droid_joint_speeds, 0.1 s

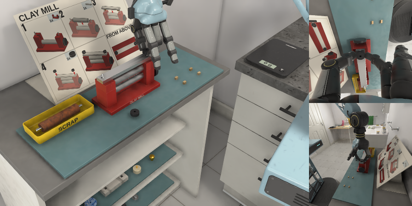R joints -22 36 -40 107 31 48 165, 685 -87 150, 0 0 -100, -95 31 0, 21, tips 0 -24 176, 30 106 172, 0 21 178, -30 95 177. Torso joints 530. Camera 101 723 736, 44 -64 -63, -82 -57 1

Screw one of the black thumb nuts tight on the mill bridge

[-0.13, 0.06, -0.17, 0.00, 0.13, 0.06, 0.10, 0.86, 0.000, -0.021, 0.005, 0.000, 0.000, 0.000, 0.000, 0.035, 0.010, 0.000, 0.000, 0.000, 0.001]
